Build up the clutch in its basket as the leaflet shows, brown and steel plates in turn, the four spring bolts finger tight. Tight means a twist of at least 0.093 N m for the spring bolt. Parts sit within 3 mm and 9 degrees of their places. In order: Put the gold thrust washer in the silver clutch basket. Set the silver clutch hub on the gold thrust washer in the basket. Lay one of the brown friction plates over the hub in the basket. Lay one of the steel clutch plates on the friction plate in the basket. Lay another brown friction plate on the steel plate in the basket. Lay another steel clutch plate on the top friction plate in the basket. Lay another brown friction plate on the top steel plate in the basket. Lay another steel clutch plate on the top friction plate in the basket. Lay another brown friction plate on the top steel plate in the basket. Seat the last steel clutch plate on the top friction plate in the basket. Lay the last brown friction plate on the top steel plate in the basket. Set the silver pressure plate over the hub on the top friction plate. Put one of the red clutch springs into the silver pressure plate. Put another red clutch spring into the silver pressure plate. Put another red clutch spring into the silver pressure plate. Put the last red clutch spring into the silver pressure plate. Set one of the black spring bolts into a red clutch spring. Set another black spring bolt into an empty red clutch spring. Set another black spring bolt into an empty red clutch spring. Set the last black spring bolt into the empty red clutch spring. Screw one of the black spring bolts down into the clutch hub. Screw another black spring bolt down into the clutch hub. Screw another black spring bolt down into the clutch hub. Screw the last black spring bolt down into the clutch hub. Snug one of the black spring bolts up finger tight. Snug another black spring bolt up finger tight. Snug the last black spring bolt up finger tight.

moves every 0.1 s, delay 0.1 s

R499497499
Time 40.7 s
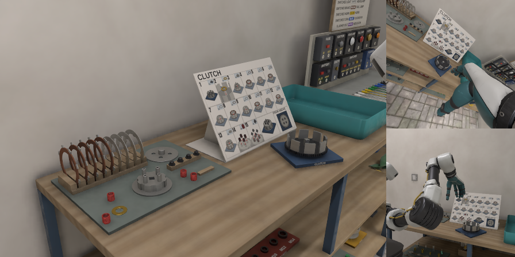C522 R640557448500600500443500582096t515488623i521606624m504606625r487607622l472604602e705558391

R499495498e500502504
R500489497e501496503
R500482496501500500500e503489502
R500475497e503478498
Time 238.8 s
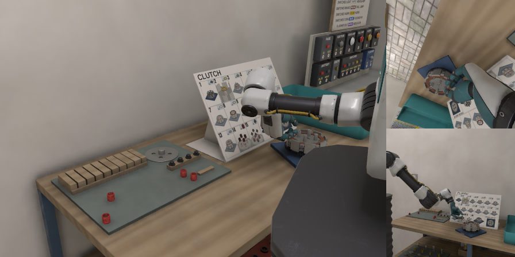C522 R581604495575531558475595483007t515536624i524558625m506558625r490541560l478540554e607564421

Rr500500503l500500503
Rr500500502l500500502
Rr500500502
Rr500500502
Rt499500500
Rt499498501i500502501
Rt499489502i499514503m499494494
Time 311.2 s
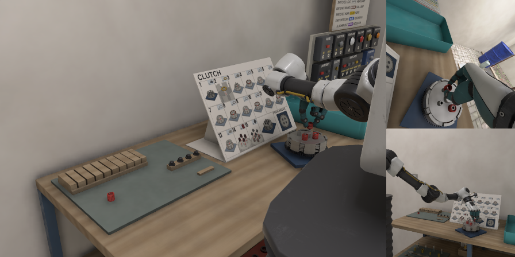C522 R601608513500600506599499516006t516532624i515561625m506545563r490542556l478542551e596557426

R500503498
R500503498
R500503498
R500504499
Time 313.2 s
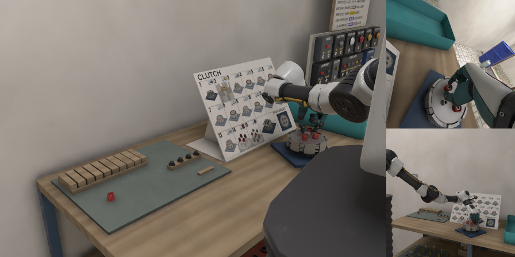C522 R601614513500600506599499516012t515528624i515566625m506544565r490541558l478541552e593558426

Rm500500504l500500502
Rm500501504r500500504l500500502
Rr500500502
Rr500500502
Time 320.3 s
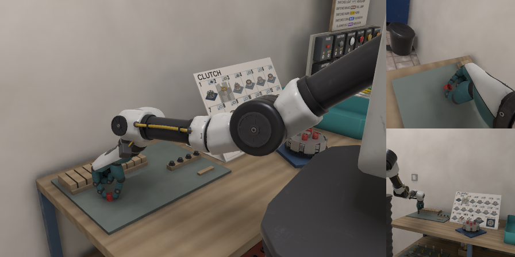C522 R450627438499600500402499518005t515533624i515562626m507544569r490540561l479539555e535560387

Ri502488496m500500497r500501497l500500498
R501496499
R501487499m500500497l500501498
R503477501500501499500m500500497r499501498
R517474509498508498500
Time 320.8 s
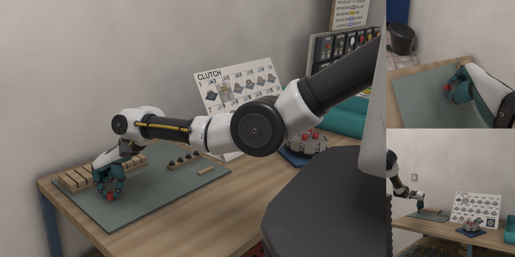C522 R450625438499600500402500518005t515533624i515561625m507544565r491541558l479540553e535560387

R535478520496516496500
R551488528494523495500m500501499r500502499l500501499
R557494531494527494500
R562498533495529494500
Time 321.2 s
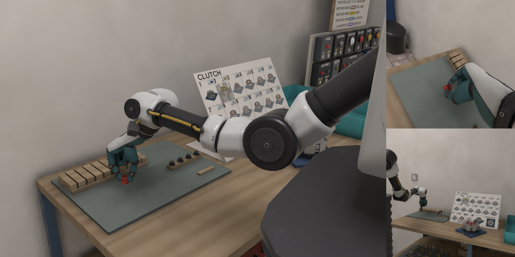C522 R462617445503600495407505536005t515533624i515561625m507544563r490542556l478541552e542567386

R563496534496530495500
R563497532497530496500
R564497531498530496500
R566496531499530496500
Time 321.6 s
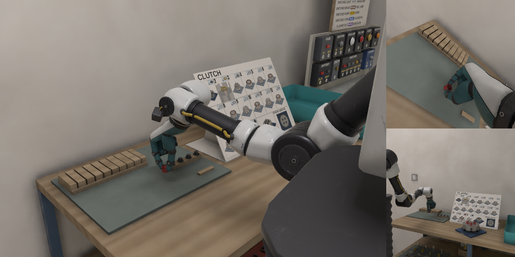C522 R488617458505599486430513570006t515533624i515561625m507545563r490543556l478542551e556575390

R566494532500529496500
R564494530501529497500
R564494530501529496500
R563492530502529496500
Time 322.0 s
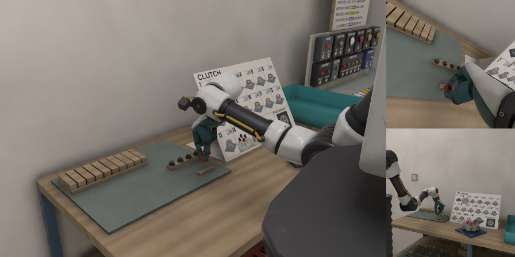C522 R514615471503599484465516592006t515533624i515561625m507545563r490543556l478542551e573579396

R563490532502529496500
R563489532502529497500
R563488532503529496500
R562487532504529496500
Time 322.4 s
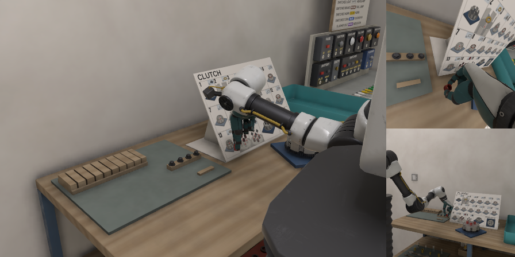C522 R540613484501599485505515599006t515533624i515561625m507545563r490543556l478542551e588576405

R561486532504529497500
R562485532504529497500
R561485531505528498500
R560484529506528498500
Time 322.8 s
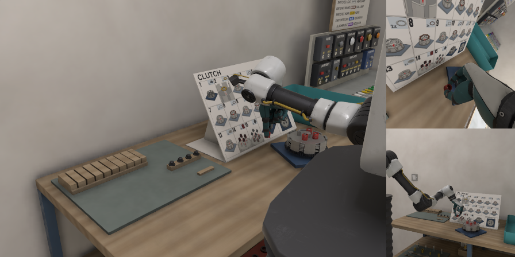C522 R565608498500599490544509589006t515533624i515561625m507545563r490543556l478542551e600569414

R556485526506526499500
R545491520506521499500
R532500513504515499500
R516509505502508500500
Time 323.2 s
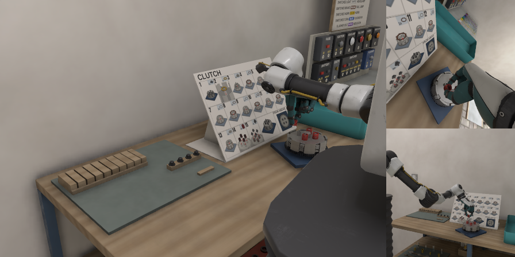C522 R588603509499600498573502568006t515533624i515561625m507545563r490543556l478542551e608561421

R505511501
R500509498
R499502498501499499500
R500499499
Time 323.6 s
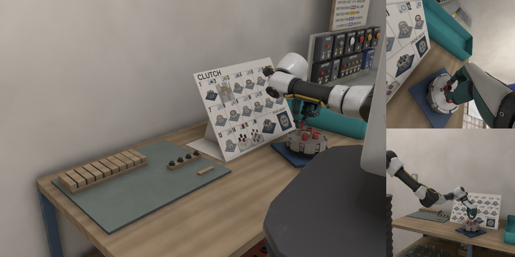C522 R592607511499600499578501563006t515533624i515561625m507545563r490543556l478542551e608562421

hold
hold
hold
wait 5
R499499498501500501500
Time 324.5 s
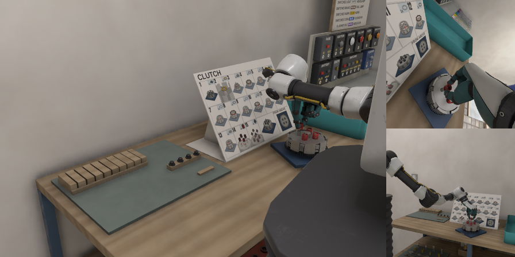C522 R592608511500600500577500563006t515533624i515561625m507545563r490543556l478542551e608562420

R499500498503500502500
R499501498503500502500
R499501498503500502500
R499502499
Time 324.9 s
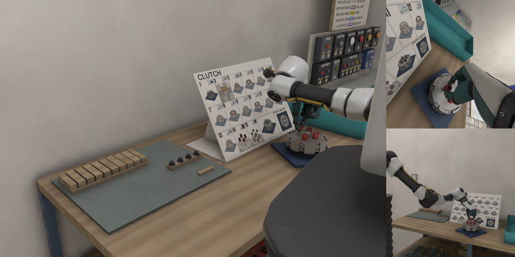C522 R592608511497600503577500563006t515533624i515561625m507545563r490543556l478542551e610562419

R500504499
R500505499
R500505498
R500504498
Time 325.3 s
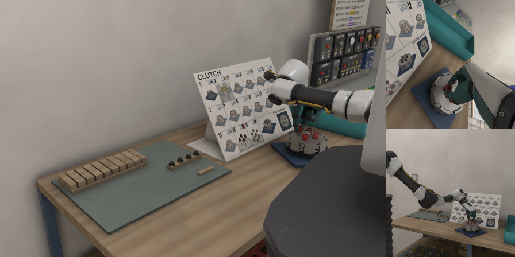C522 R592611511497600504577500563006t515533624i515561625m507545563r490543556l478542551e610563419

R500504498
R499504499
R499504499
hold
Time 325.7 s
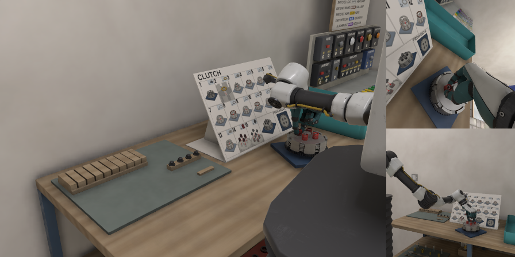C522 R592613511497600504577500563006t515533624i515561625m507545563r490543556l478542551e609564418

R500500499t500511497
R500498499
hold
hold
hold
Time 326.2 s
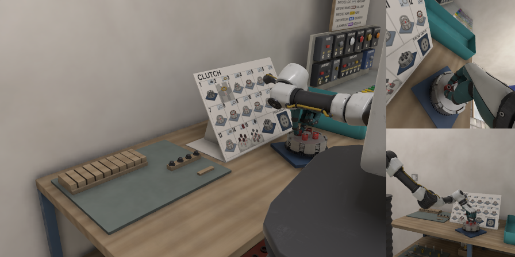C522 R592613511497600504577500563006t515532624i516561625m507545563r490543556l478542551e608564418

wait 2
Rt500506499i501494499
Rt501500500i500499500
Rt500498500i500502500
Rt500496500i500504500
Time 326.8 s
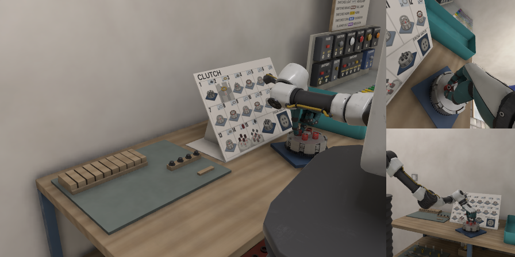C522 R592613511497600504577500563008t515531625i515562626m507545563r490543556l478542551e609564418

hold
Rm500500501
Rm500499505r500499502l500499501
Rm500499506r500498506l501498505
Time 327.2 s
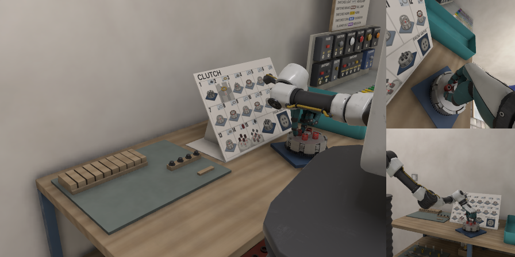C522 R592613511497600504577500563013t515528624i515565626m507545563r490543556l478542551e609564418

Rm500497505r500499504l500499504
Rm499500506r500497504l500499503
Ri499500500m499500505r500498504l501498503
Rl501499503
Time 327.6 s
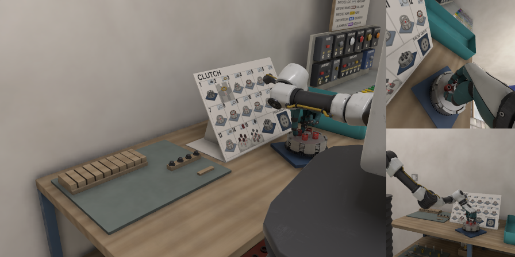C522 R592613511497600504577500563012t515528624i516566626m506543571r490540562l478540556e609564418

Rm500500502
Rr500501501l500500501
Rr500501501l500500501
Rr500501501l500500501
Rr500500501
Rr500500501
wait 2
R498486498
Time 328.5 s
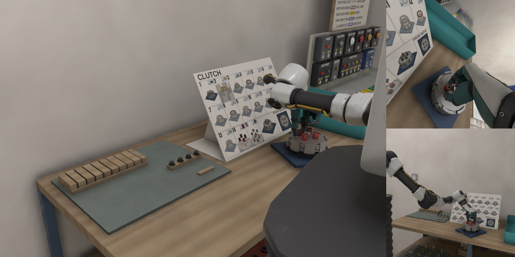C522 R592613511497600504577500563012t515528624i515566626m506543574r490540566l478539559e609564418

R494475496501499500500
R478470490501493498500
R461475482500486496500
R447483475500482496500
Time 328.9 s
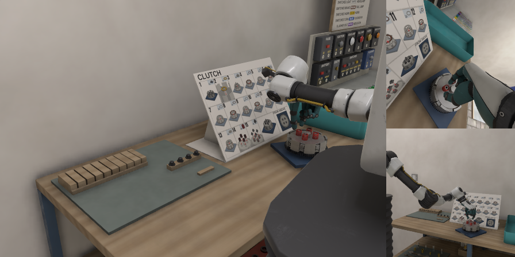C522 R588606509497600505575499566012t515528624i515566626m506543574r490540566l478539559e610563418

R441491471500480496500
R440501470499480497500
R440506470499480498500
R440510471499480499500
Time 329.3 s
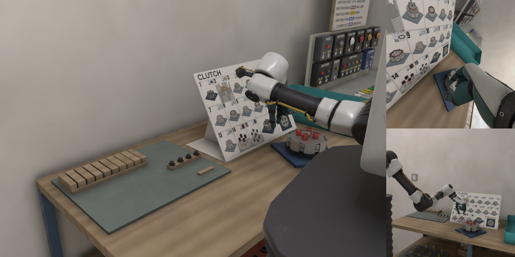C522 R566602499501600505555495583012t515528624i515566626m506543574r490540566l478539559e600571412

R440510471499480499500
R440510471498479499500
R441509473498479499500
R438509482499477499500
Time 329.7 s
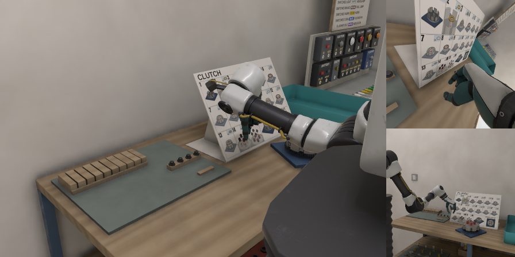C522 R542607488503600503530496595012t515528624i515566626m506543574r490540566l478539559e584578402

R437509493499476499500
R442509513499475500500
R452508529498477501500
R467508535498482503500
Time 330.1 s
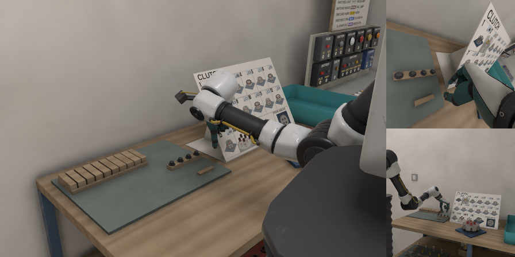C522 R517611485504600502497498600012t515528624i515566626m506543574r490540566l478539559e567576398

R481510531499488504500
R493513518500494503500
R499513507
R502508500
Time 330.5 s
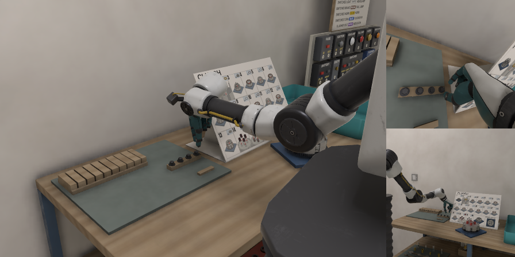C522 R506616497501600500477500597012t515528624i515566626m506543574r490540566l478539559e559566407

hold
Rl501501501
R501499500
hold
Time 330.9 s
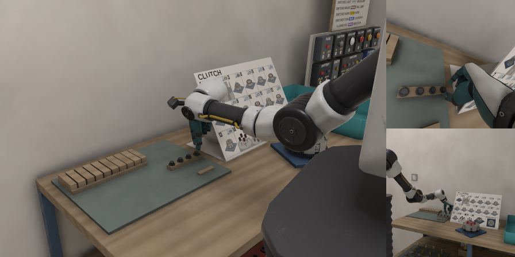C522 R507619497500600500477500597012t515528624i515566626m506543574r490540566l479539559e559566408

hold
hold
R500504498500498501500t500502500i500498500
R499510498
R499512497499498500500l500499500
